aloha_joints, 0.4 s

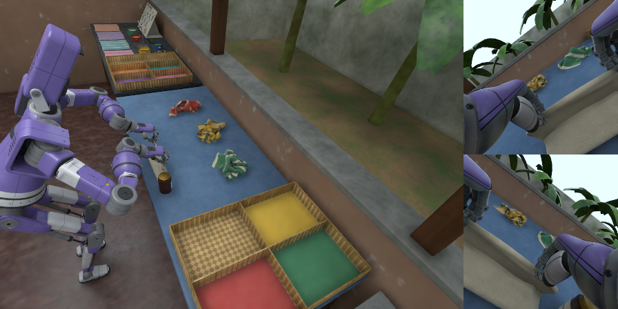R joints 84 44 -76 129 9 -86 79, 508 -96 81, 29 0 -96, 96 -1 29, 0, tips 16 43 122, 21 56 124, 4 55 123, -12 52 122. L joints 89 43 -81 128 10 -85 83, 511 85 82, 30 0 -95, -95 1 -30, 0, tips 16 -43 122, 21 -56 125, 4 -54 124, -13 -52 122. Torso joints 375. Base. Camera 285 -1080 1025, 41 63 -66, 88 -46 11
[1.554, 0.754, -1.422, 2.237, 0.174, -1.486, 1.441, 0.00, 0.016, -0.043, 0.122, 0.021, -0.056, 0.125, 0.004, -0.054, 0.124, -0.013, -0.052, 0.122, 1.463, 0.770, -1.321, 2.255, 0.160, -1.503, 1.382, 0.00, 0.016, 0.043, 0.122, 0.021, 0.056, 0.124, 0.004, 0.055, 0.123, -0.012, 0.052, 0.122, 0.375, 0.000, 0.000, 0.000]

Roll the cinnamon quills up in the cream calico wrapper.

[1.479, 0.772, -1.498, 2.335, -0.050, -1.549, 1.508, 0.00, 0.017, -0.050, 0.119, 0.021, -0.050, 0.123, 0.004, -0.053, 0.124, -0.013, -0.052, 0.122, 1.385, 0.796, -1.401, 2.350, -0.069, -1.544, 1.456, 0.01, 0.016, 0.049, 0.120, 0.021, 0.051, 0.122, 0.004, 0.054, 0.123, -0.012, 0.052, 0.122, 0.375, 0.000, 0.000, 0.000]
